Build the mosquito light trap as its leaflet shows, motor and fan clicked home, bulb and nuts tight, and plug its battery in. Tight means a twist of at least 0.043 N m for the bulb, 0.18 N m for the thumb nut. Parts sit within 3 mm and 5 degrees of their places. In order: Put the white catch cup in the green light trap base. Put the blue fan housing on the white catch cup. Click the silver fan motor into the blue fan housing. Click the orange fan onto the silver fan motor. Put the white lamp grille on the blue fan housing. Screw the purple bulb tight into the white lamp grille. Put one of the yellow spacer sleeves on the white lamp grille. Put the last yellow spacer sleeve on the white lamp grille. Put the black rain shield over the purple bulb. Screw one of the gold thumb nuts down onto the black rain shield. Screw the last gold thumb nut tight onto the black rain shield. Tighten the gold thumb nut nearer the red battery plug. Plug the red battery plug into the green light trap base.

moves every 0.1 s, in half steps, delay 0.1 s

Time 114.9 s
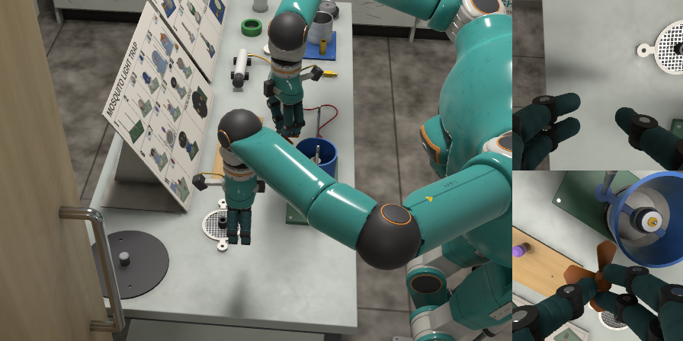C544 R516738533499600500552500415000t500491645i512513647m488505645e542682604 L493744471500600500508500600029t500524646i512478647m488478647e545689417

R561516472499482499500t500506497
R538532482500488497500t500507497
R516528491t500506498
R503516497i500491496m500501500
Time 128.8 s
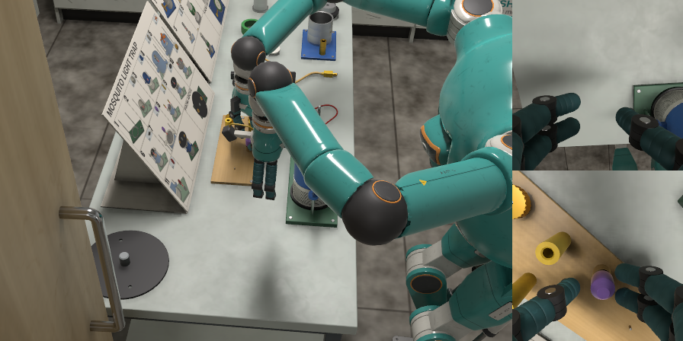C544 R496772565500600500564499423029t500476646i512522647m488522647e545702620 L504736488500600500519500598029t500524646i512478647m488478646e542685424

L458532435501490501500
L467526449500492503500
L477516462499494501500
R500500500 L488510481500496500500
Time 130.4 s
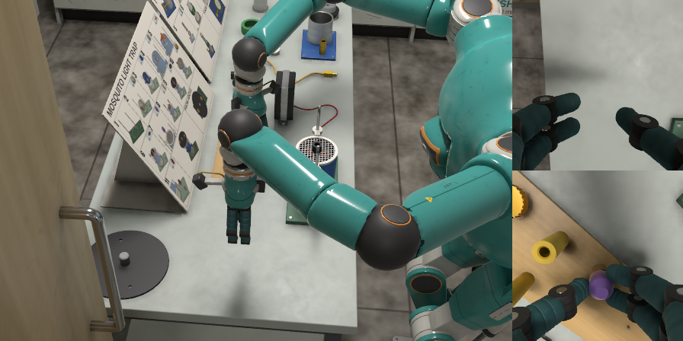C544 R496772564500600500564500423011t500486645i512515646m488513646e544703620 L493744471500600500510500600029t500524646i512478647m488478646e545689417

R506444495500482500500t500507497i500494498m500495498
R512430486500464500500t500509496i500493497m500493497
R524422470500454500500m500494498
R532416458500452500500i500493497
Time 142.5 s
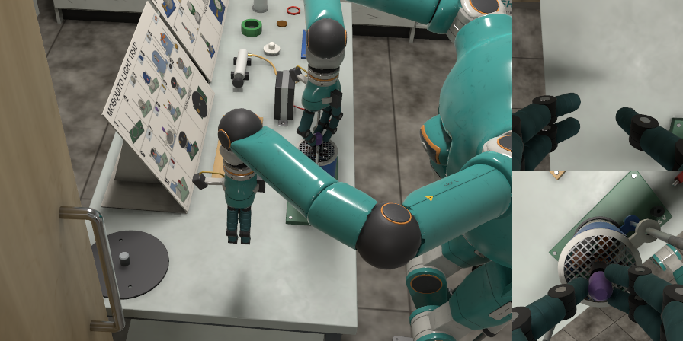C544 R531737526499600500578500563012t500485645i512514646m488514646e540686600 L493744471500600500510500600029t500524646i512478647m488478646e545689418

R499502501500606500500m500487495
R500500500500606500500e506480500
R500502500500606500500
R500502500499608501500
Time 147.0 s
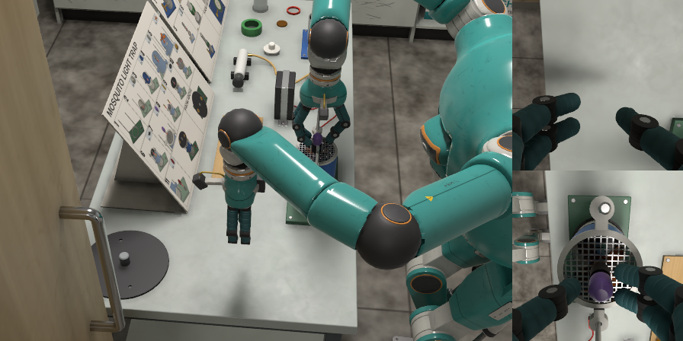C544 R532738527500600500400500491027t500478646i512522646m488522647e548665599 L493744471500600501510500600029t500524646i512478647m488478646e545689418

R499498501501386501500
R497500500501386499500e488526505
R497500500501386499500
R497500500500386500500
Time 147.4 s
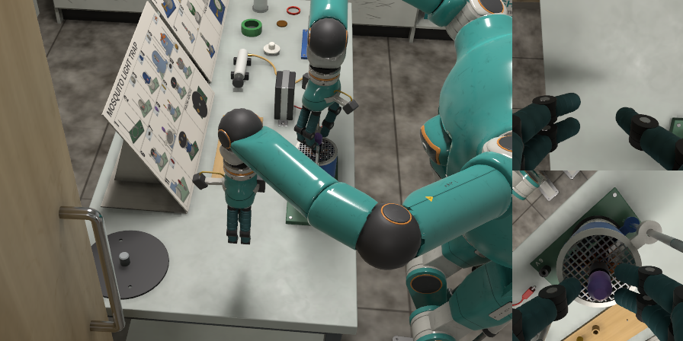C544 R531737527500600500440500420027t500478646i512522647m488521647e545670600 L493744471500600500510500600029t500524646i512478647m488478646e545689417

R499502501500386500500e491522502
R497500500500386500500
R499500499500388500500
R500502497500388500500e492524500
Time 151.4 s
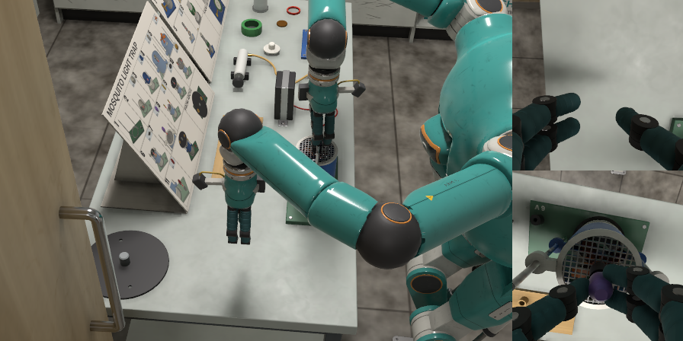C544 R531738527500600500513500401009t500486645i512513646m488512646e543675601 L493744471500600500510500600029t500524646i512478647m488478646e545688418

R500500500500612500500
R501500499500612500500e510474493
R501500499500610500500
R501498499499590501500
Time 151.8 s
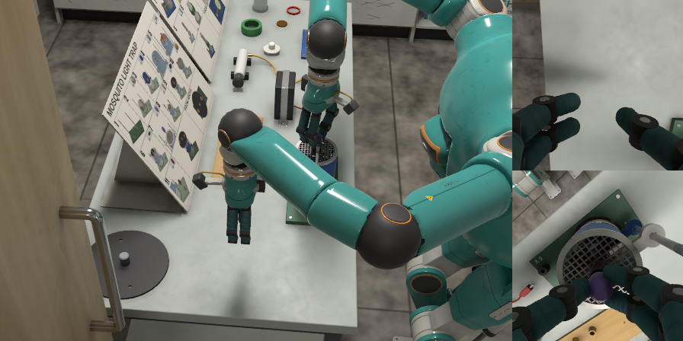C544 R532738527500600500428500430009t500486645i512512646m488512646e545670600 L493744471500600500510500600029t500524646i512478647m488478646e545689418

R500500500499570501500
R500500500500560500500e507484493
R499500499500558500500
R499500499500558500500
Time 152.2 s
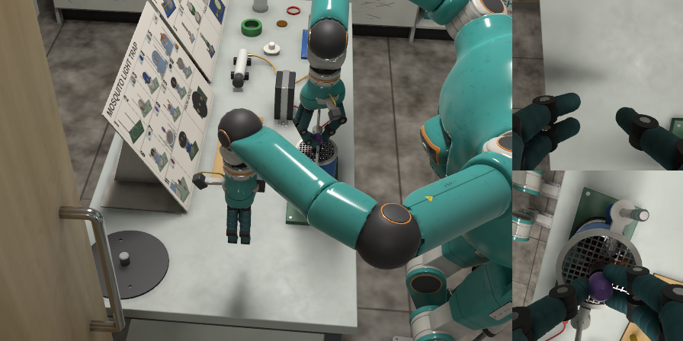C544 R532738527500600500403500476009t500486645i512512646m488512646e547666599 L493744471500600500510500600029t500524646i512478647m488478646e545689418

R499500499500558500500
R500500500500558500500e507484493
R500500500500554500500
R500500500500482500500
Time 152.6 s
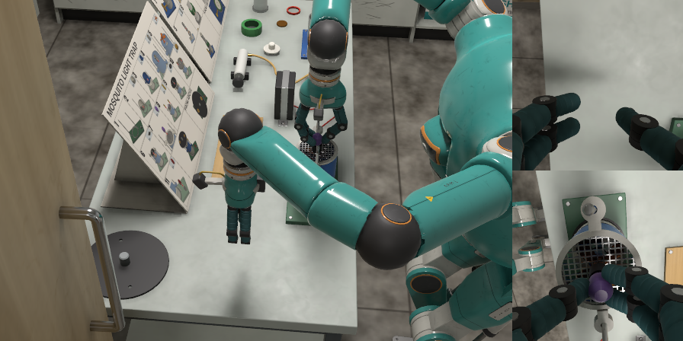C544 R532738526500600500402500519009t500486645i512511646m488513646e548663598 L493744471500600501510500600029t500524646i512478647m488478646e545689417

hold
R499500501500484500500
hold
hold
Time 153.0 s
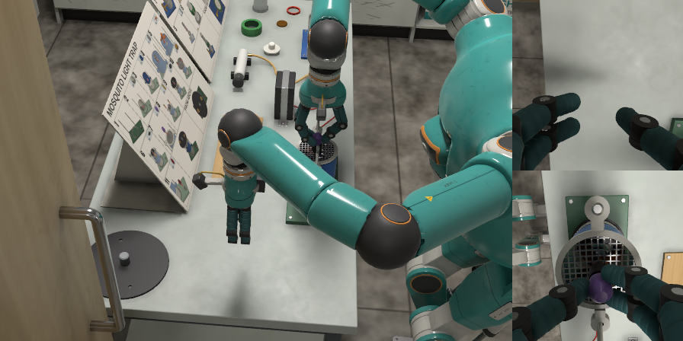C544 R532738526500600500400500506009t500486645i512511646m488513646e548664598 L493744471500600500510500600029t500524646i512478647m488478646e545689418

R500502500500506500500
R500502500500512500500
R501500501500516500500
R501500501500516500500
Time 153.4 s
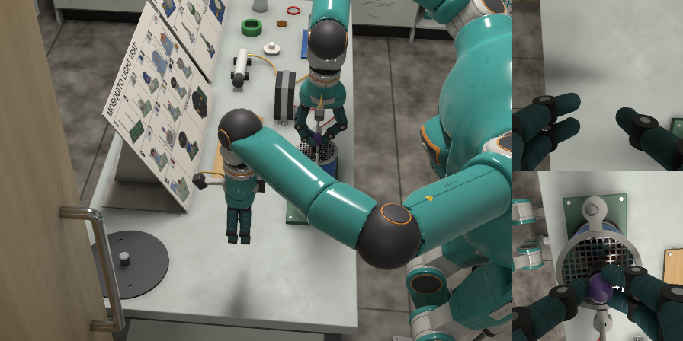C544 R532738526500600500401500512009t500486645i512511646m488513646e548664598 L493744471500600500510500600029t500524646i512478647m488478646e545689418

R500500500500516500500
R499500501500516500500i500489495m500488495
R499500501500518500500
R500500500500516500500
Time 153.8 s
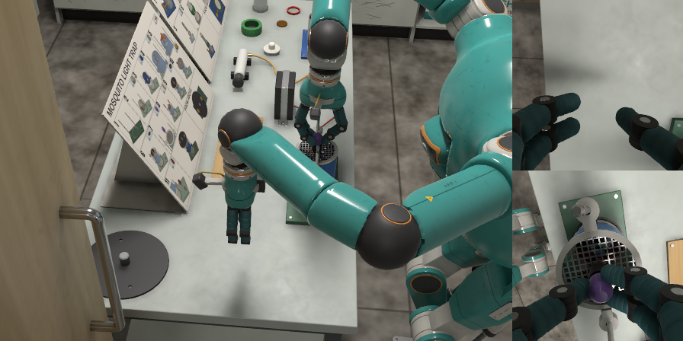C544 R532738526500600500403500524008t500486645i512510646m488513646e548663598 L493744471500600501510500600029t500524646i512478647m488478646e545689418

R500500500500512500500
R500500500500498500500
hold
hold
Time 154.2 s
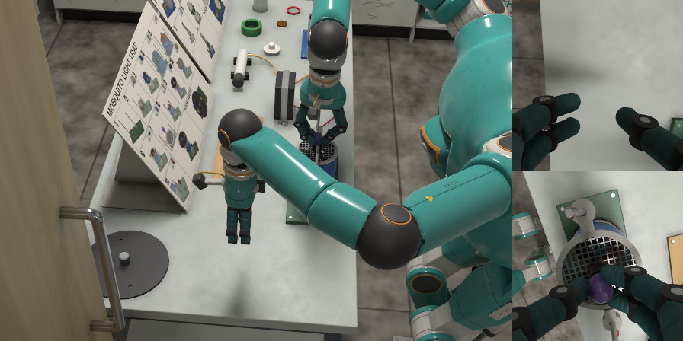C544 R532738526500600500404500528008t500486645i512510646m488514646e548663598 L493744471500600501510500600029t500524646i512478647m488478646e545689418

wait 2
R500500500500500500500t500511495i500493497m500490496
R500500500500498500500t500504499i500497499m500497499
Rt500499500i500501500m500501500
R499496501t500498500i500502500m500502500
R499476501500502500500t500497500i500503500m500503500
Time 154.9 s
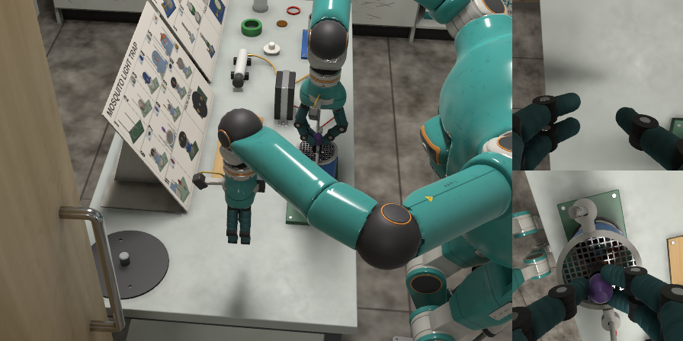C544 R532738526500600500404500526010t500485645i512511646m488514646e548663598 L493744471500600500510500600029t500524646i512478647m488478646e545689418

R495456507t500496500i500504500m500504500
R480456529t500494500i500509500m500506500
R463470555500498500500m500504500
R449488575500494500500
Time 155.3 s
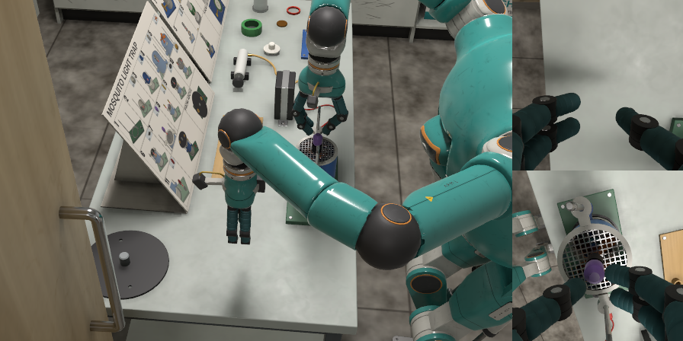C544 R530731529499600500404499527019t500481645i512515646m488519646e550661600 L493744471500600501510499600029t500524646i512478647m488478646e545689418

R443502583500490500500i500503501m500501500e510516556
R442510585501490499500e510518553
R443512583500492500500e509522549
R445516582500494500500e509524546
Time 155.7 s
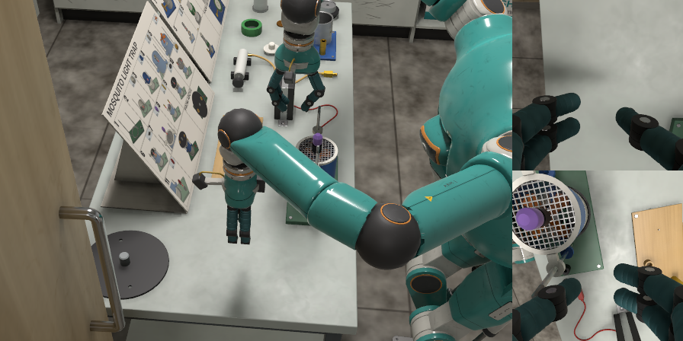C544 R518730546500600500402500521027t500478645i512522647m488521646e552665612 L493744471500600501510499600029t500524646i512478647m488478646e545689418

R447522582500494500500e508526541
R450532579500492500500e507526537
R453546577501492501500
R458562567501492501500
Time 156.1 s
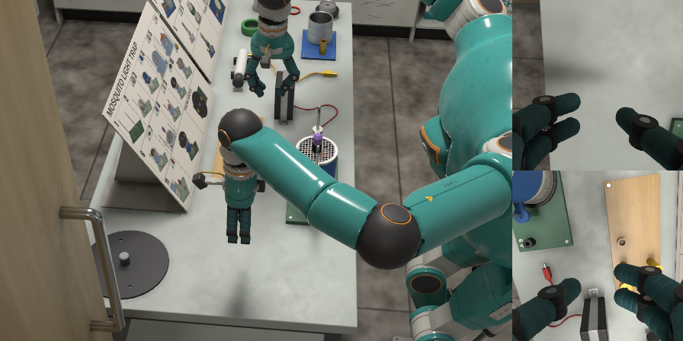C544 R507735564500600499401500516027t500477645i512522647m488521646e554670622 L493744471500600501510499600029t500524646i512478647m488478646e545689417

R463572552500494500500
R476580533500496500500
R486580518501496501500
R494564505501496501500
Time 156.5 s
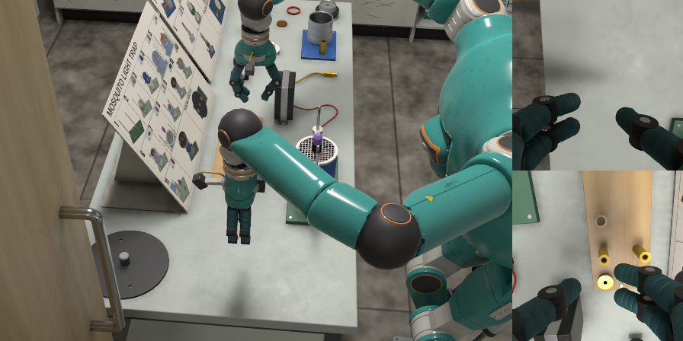C544 R499750575500600499401501512027t500477645i512522647m488521646e553679626 L493744471500600500510500600029t500524646i512478647m488478646e545689418

R497546503e493516498
R499524501e497502497
Re500500500
hold
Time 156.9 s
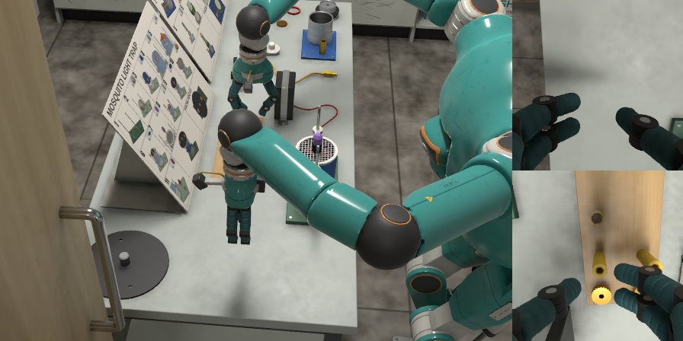C544 R498761576500600500400500510027t500477645i512522647m488521646e551683626 L493744471500600500510500600029t500524646i512478647m488478646e545689418

hold
R500510497i500499500
R500522497t500503499i500496499m500498499
R501530499t500499500i500499500m500501500
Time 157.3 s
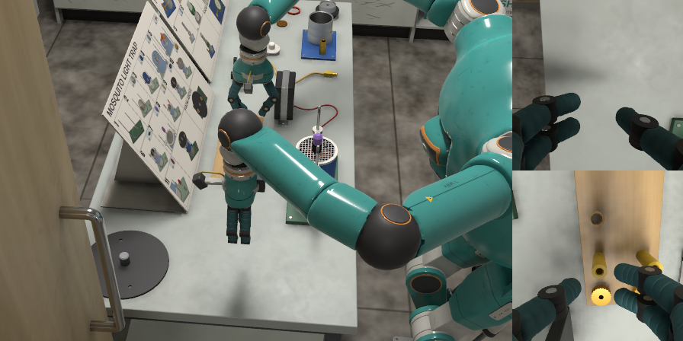C544 R498761576500600500400500510027t500477645i512522647m488521646e551684626 L493744471500600501510500600029t500524646i512478647m488478646e545689417

R503532500499500499500t500503499i500497499m500498499
R501530501t500505499i500496499m500496500
R500520503
R500512503t500498501i500502501m500501501
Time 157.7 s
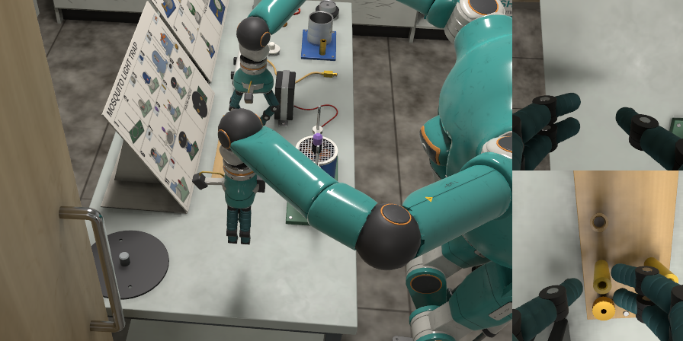C544 R499768576501600499400501510022t500480644i512519646m488520646e550687626 L493744471500600500510500600029t500524646i512478647m488478646e545689417

R500504500
hold
hold
R499500499501498501500t500504500i500495500m500496500
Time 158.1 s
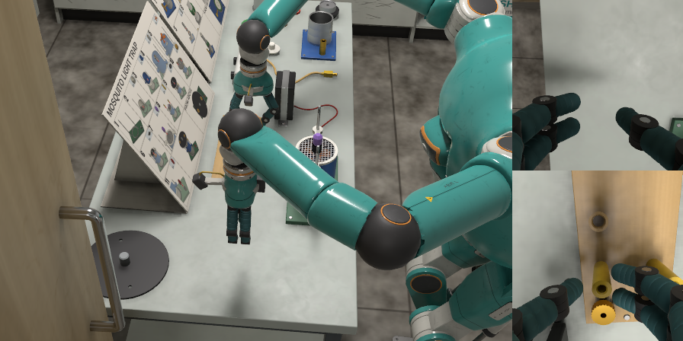C544 R499769576500600499400501510024t500479645i512520647m488520647e550688626 L493744471500600500510500600029t500524646i512478647m488478646e545689417

Rm500495500
R500500500500498500500t500505500i500494500m500495500
R500500500t500505500i500494500m500495500
Rt500504500i500494500m500495500
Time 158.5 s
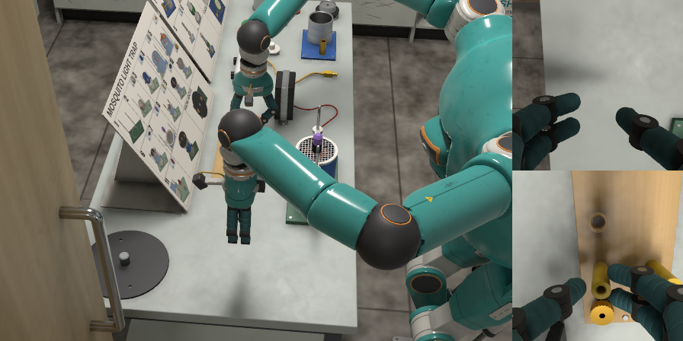C544 R499769576500600500400500508016t500482645i512516647m488516647e550688626 L493744471500600500510500600029t500524646i512478647m488478646e545689417

Rt500505500i500494500m500495500
Rt500505500i500494500m500495500
Rt500499500i500494500m500499500
Rt500502499i500498499m500498499
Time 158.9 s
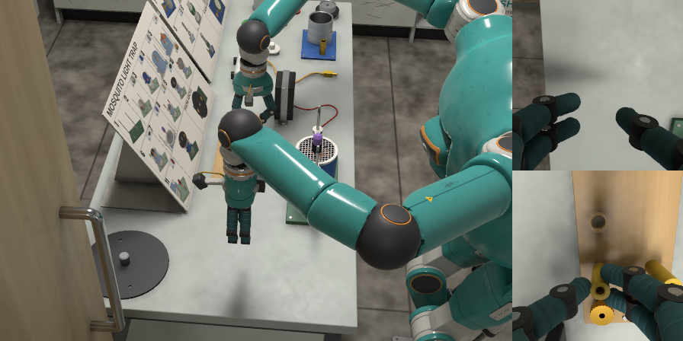C544 R499769576500600500400500508008t500486646i512510647m488512647e550688626 L493744471500600500510500600029t500524646i512478647m488478646e545689417

R500498500t500506498i500496498m500495498
R499486499t500509496i500496497m500494497
R500470497t500507497i500497498m500495498
R503452495500498500500t500507497i500496498m500494498
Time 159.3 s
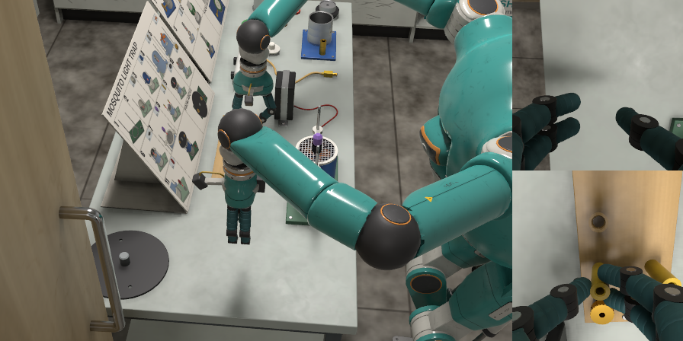C544 R498768576500600500400500508006t500487645i512508647m488512647e550688626 L493744471500600500510500600029t500524646i512478647m488478646e545689417

R508440488500496500500t500506498e507466496
R516434470500494500500i500495498e505462488
R524432449500492500500m500493498e501464480
R532436434501484499500e493468468
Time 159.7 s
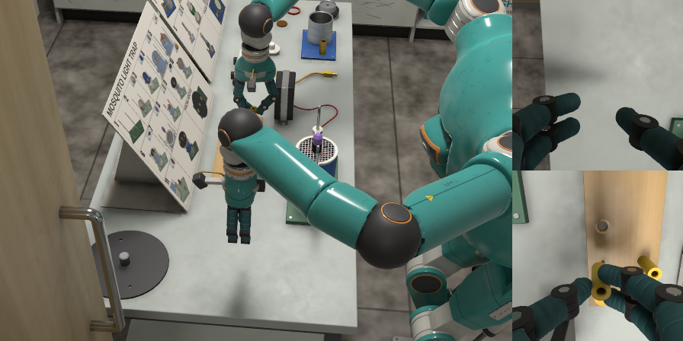C544 R500756573500600500400500506005t500488645i512508647m488512647e551681625 L493744471500600500510500600029t500524646i512478647m488478646e545688418

R535440425501478499500t500507497e492470464
R535440420500478500500m500493497e492466459
R538448417499480499500e491470454
R537448418499482499500i500495498e493470453
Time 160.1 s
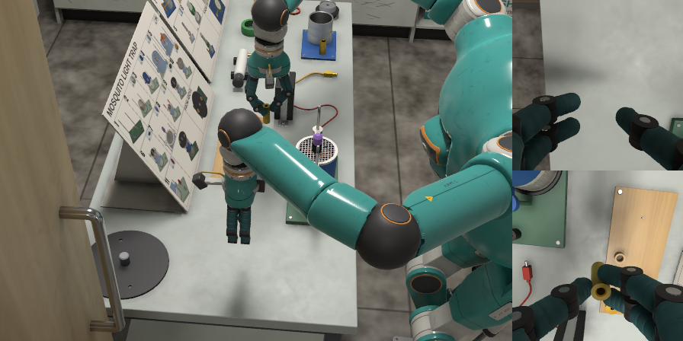C544 R507743557500600500400500492005t500488645i512508646m488511647e550674618 L493744471500600500510500600029t500524646i512478647m488478646e545689418

R537448421500484500500e493472450
R538446420500484500500t500508497e496470447
R540446419500484500500e498468440
R540446419500482500500i500494498m500493497
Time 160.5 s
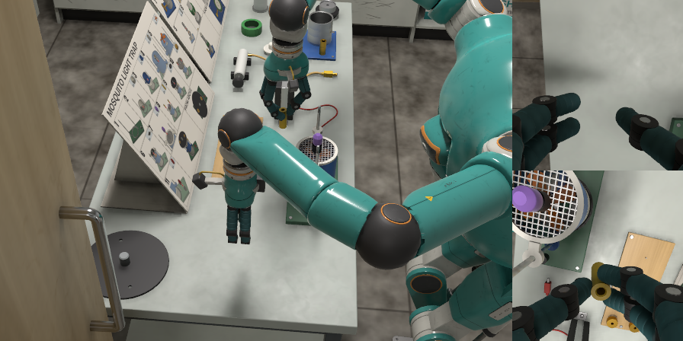C544 R516731540500600500402500479005t500488645i512508646m488511647e548667607 L493744471500600500510500600029t500524646i512478647m488478646e545689418

R540448421499480499500m500492497
R540452421499478499500
R538454423500480500500
R535468434500486500500
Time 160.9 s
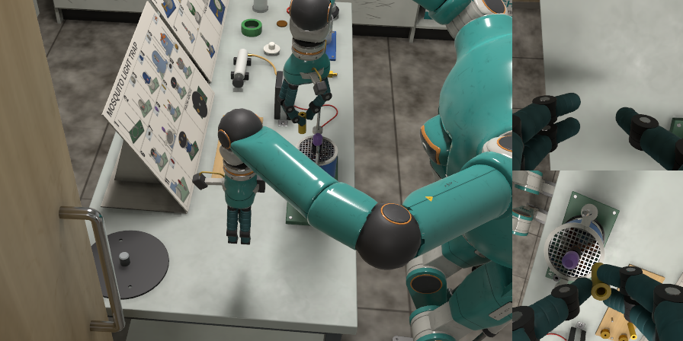C544 R523721524500600500406500467004t500488645i512508647m488511647e548662593 L493744471500600500510500600029t500524646i512478647m488478646e545689418

R525484450500492500500
R514498474
R506506492e503496495
R500510500
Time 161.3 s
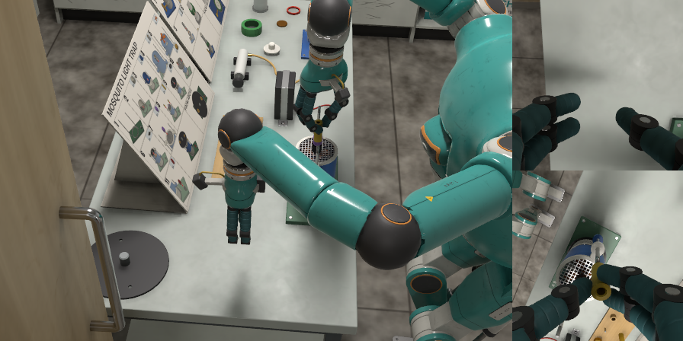C544 R530715511500600500409500458004t500488645i512508647m488511647e549660583 L493744471500600500510500600029t500524646i512478647m488478646e545689418

R500508500
hold
hold
hold
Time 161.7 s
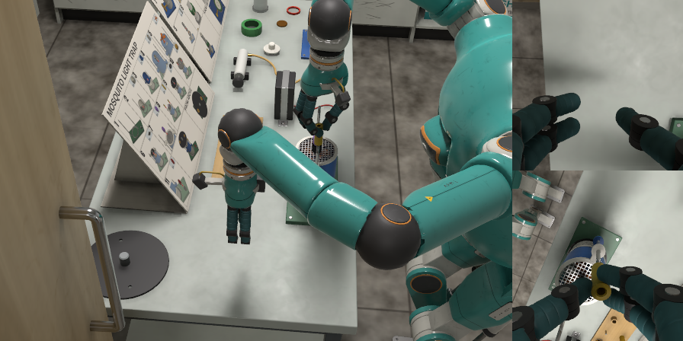C544 R530717511500600500409500458004t500488645i512508647m488511647e549660583 L493744471500600501510500600029t500524646i512478647m488478646e545689418

R503506503498500504500
R505510503498500510500
R504510502
R500506500
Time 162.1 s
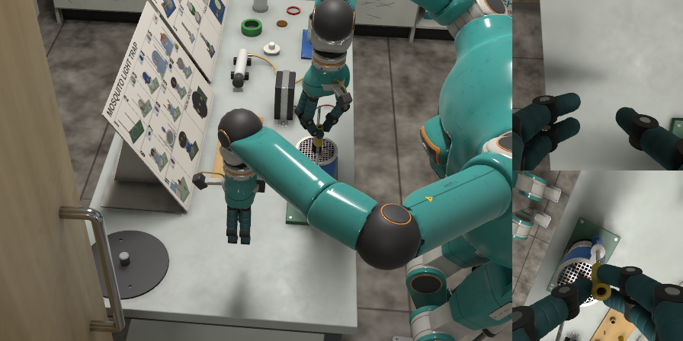C544 R531718511497600499409497458004t500488645i512508647m488511647e549660585 L493744471500600501510500600029t500524646i512478647m488478646e545689417

R500508500
R500510500
hold
hold
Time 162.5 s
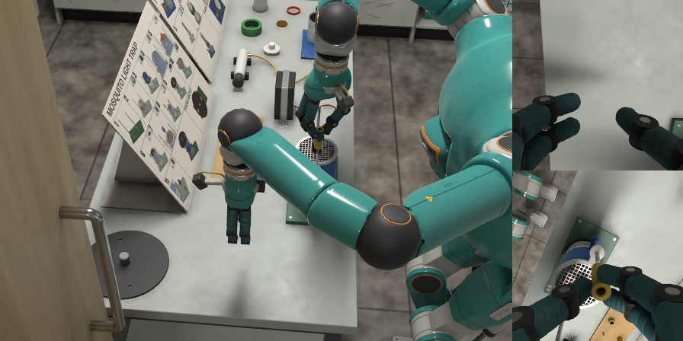C544 R531720511496600499409496458004t500488645i512508647m488511647e549660585 L493744471500600501510500600029t500524646i512478647m488478646e545689417

hold
R500514500
R500528500
R500540500
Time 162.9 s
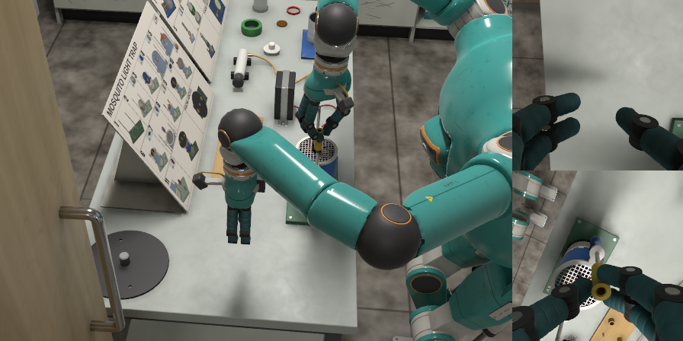C544 R531721511496600499409496458004t500488645i512508647m488511647e549661585 L493744471500600500510500600029t500524646i512478647m488478646e545689417

R499544501
R499544501e493512498
R500538500
R501528501
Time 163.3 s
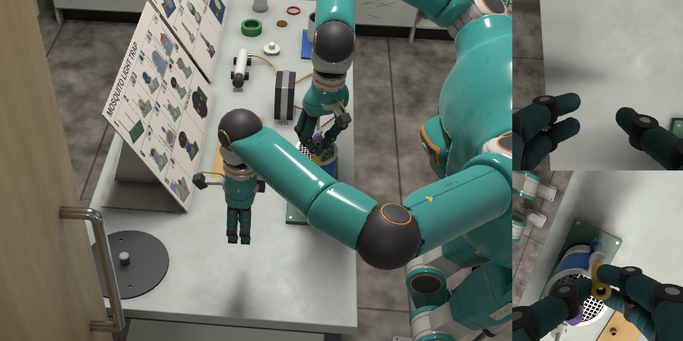C544 R531730511496600499409496458004t500488645i512508647m488511647e547664585 L493744471500600501510500600029t500524646i512478647m488478646e545689417

R501522501
R501512501
Rt500507498m500494498
Rt500506498i500495498m500495498
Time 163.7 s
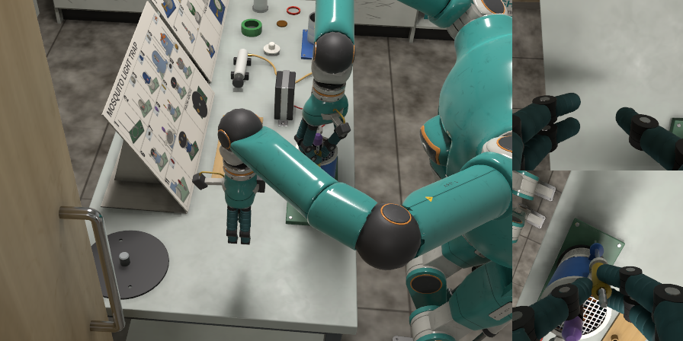C544 R531735511496600499409496458004t500488645i512508647m488511647e546666585 L493744471500600501510500600029t500524646i512478647m488478646e545689417

Rm500494498
Rt500507497
R500502500t500503498i500499498m500497498
R500500500500498500500t500496499i500506499m500504499
Rt500492500i500511500m500508500
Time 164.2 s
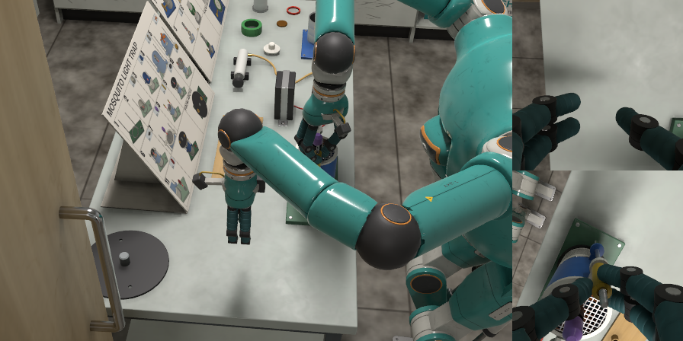C544 R531735511496600499409496458005t500488645i512508646m488511647e546666585 L493744471500600500510500600029t500524646i512478647m488478646e545689418

R500496500t500491501i500511501m500508500
R500474500i500509501
R498450504500502500500i500504500
R486444523t500499500i500501500m500501500
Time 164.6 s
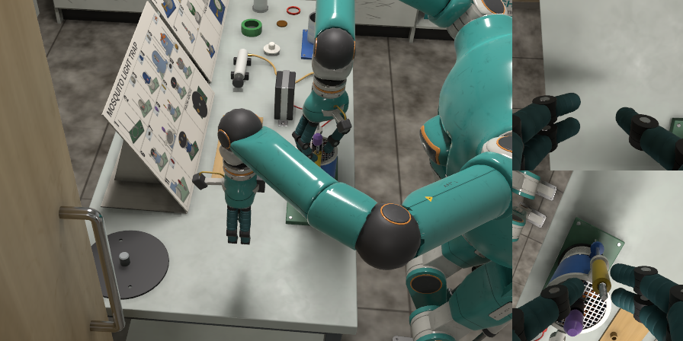C544 R531731512496600499410496458023t500480645i512519647m488519646e546665585 L493744471500600500510500600029t500524646i512478647m488478646e545689418

R468452548
R450484570e503504554
R440516580500500497500e500516559
R440534586
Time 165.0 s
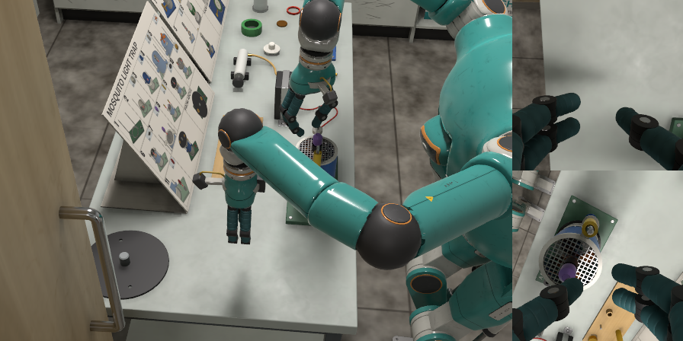C544 R523725523496600499409496458024t500479645i512520647m488520646e548663593 L493744471500600501510499600029t500524646i512478647m488478646e545689417

R443536586501500499500
R442538585501500499500
R440540580
R439544582
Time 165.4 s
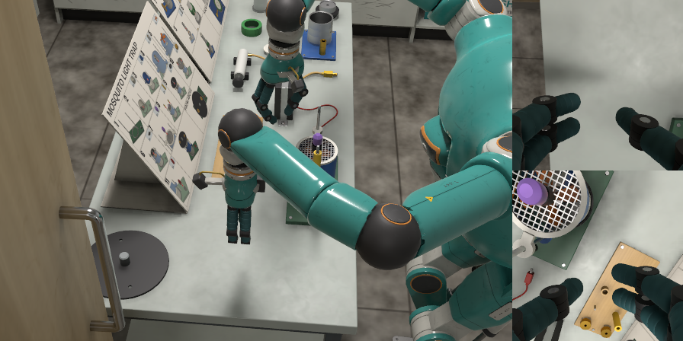C544 R510733541498600499409498458024t500479645i512520647m488520646e547670606 L493744471500600501510499600029t500524646i512478647m488478646e545689417

R439546585e502532541
R443544583501500499500e505526536
R448540579e501524526
R446542578
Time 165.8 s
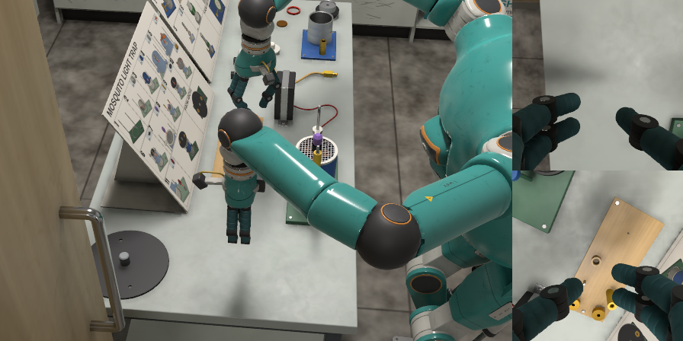C544 R498742559499600500409499458024t500479645i512520647m488520646e547677615 L493744471500600501510499600029t500524646i512478647m488478646e545689417

R446544575499500499500
R453548567
R462552556
R477550534
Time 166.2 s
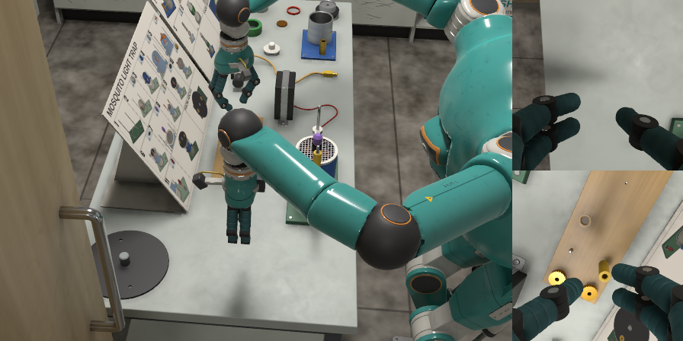C544 R487752575500600499409500458024t500479645i512520647m488520646e547684619 L493744471500600500510500600029t500524646i512478647m488478646e545689417

R491546516
R497528505
hold
hold
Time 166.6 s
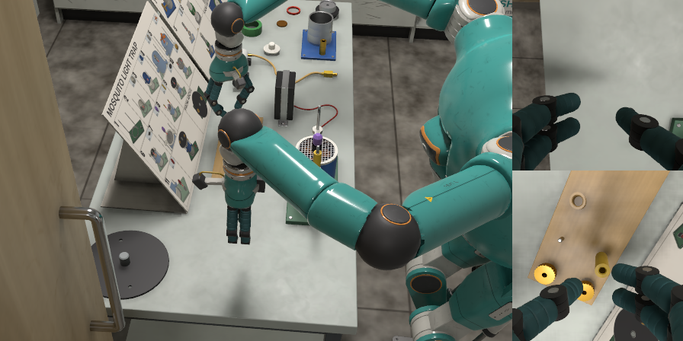C544 R485760578500600499409500458024t500479645i512520647m488520646e546690620 L493744471500600500510500600029t500524646i512478647m488478646e545689417

hold
R500512500501500499500t500499500i500501500m500501500
R499524499
R499534496e496508493
R499536496
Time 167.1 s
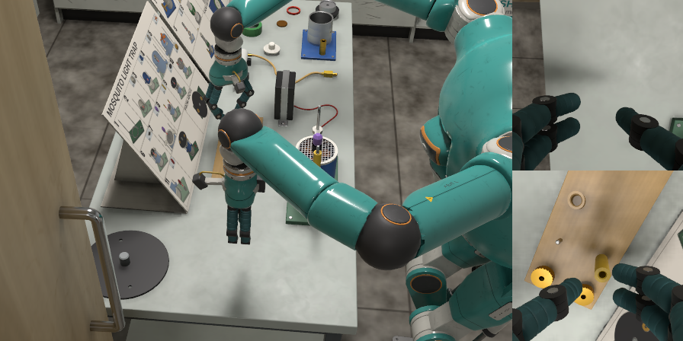C544 R485763578501600500409500458025t500478645i512520647m488520646e545691619 L493744471500600500510500600029t500524646i512478647m488478646e545689417

R499532499
R499526501
R499512501
hold
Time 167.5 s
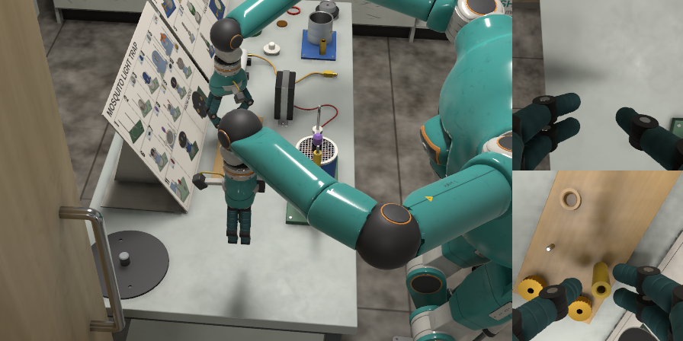C544 R485769578501600500409501458025t500478645i512521647m488521646e545693618 L493744471500600500510500600029t500524646i512478647m488478646e545689418

hold
Rt500504500i500496500m500496500
R499500499t500505500i500495500
R499500499501498501500i500495500m500495500
Rt500505500i500495500m500495500
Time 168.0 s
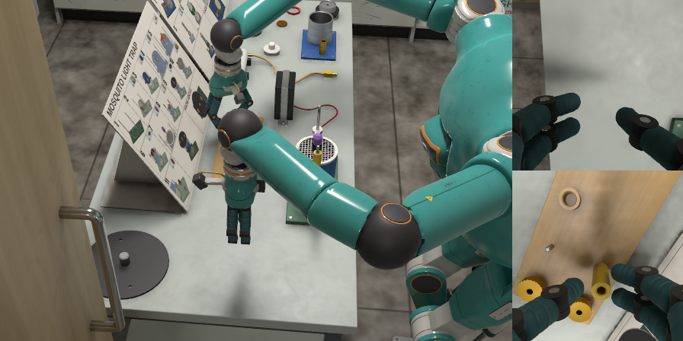C544 R485770578500600500409500458020t500481645i512518647m488518646e545694618 L493744471500600500510500600029t500524646i512478647m488478646e545689418

R500500500500500500500t500505500i500495500m500495500
Rt500505500i500495500m500495500
Rt500505500i500495500m500495500
Rt500505500i500495500m500495500
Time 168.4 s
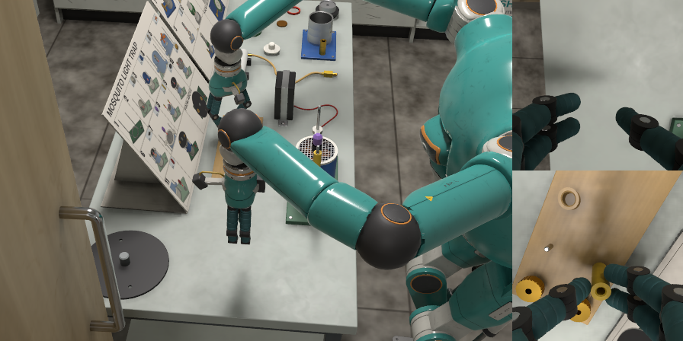C544 R484770578500600500409500458009t500487645i512513647m488513647e545694618 L493744471500600500510500600029t500524646i512478647m488478646e545689418

Rt500501500i500499500m500499500
R500498500t500504498i500497498m500498498
R500486500t500507496i500495497m500495497
R499470499t500509496i500493497m500494497
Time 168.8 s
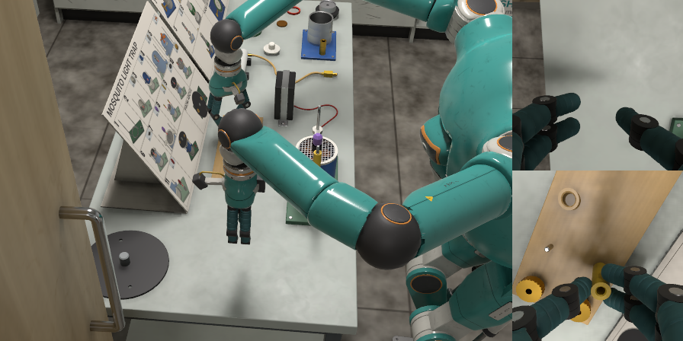C544 R484769578500600500409500458007t500488646i512511647m488511647e545694618 L493744471500600500510500600029t500524646i512478647m488478646e545689418

R503452497500496500500m500494498
R512440495500492500500
R528436483500492500500
R543436470500490500500m500494498e516454509
